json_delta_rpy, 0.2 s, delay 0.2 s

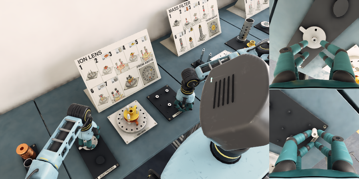R 367 -249 27, 0 0 -100, -82 -57 0, 9, tips 18 -12 131, 19 13 131, -19 7 129, -19 -7 129. L 466 221 57, 0 0 -100, 62 -78 0, 30, tips 19 23 131, 19 -23 131, -19 -23 131, -19 22 131. Base. Camera 11 264 892, 54 -34 -77, -57 -82 -4

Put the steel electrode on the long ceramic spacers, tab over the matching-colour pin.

{"right": {"position": {"x": 2.4, "y": 8.2, "z": 23.3}, "rotation": {"roll": 0.1, "pitch": 0.1, "yaw": 3.0}, "grip": 0.00, "thumb": {"thumb_x": 0.0, "thumb_y": 1.1, "thumb_z": -0.4}}, "left": {"position": {"x": 1.2, "y": -0.2, "z": -10.9}, "rotation": {"roll": 0.1, "pitch": 0.0, "yaw": 0.5}, "grip": 0.23}}
